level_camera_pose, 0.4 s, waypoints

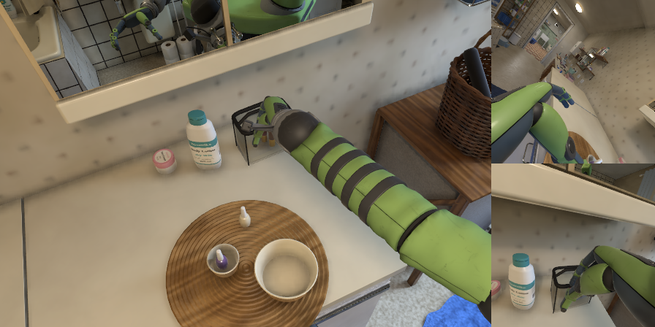R -27 638 624, -36 89 30, 13 -26 96, 14, tips 17 19 147, 15 64 144, 7 32 80. L -4 648 144, -51 22 83, 86 4 52, 118, tips 15 27 141, 23 -110 144, 6 -110 144. Camera 1699, -7 77 64, 100 9 0
R493660406464589530513474596014t500500500i500500500m500500500 L499662286449522583586504552118t500500500i500500500m500500500

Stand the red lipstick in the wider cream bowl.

R496656414465579551558476578016t499498500i500500499m500501501
